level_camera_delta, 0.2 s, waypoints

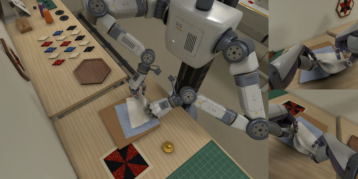R 33 814 545, 22 96 -16, -83 10 -54, 13, tips 15 28 124, 16 67 125, 7 44 74, -10 40 66, -21 39 59. L 62 800 443, -49 86 16, 77 34 54, 0, tips 17 -31 126, 22 -49 121, 6 -44 74, -10 -40 66, -21 -39 60. Base. Camera 859, 0 81 58, 100 0 0

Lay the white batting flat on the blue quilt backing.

R496477506498498499500t500500500i500500500m500499500r500500500l500500500 L500500500t500494499i499505498m500500500r500500500l500499500 B500500500
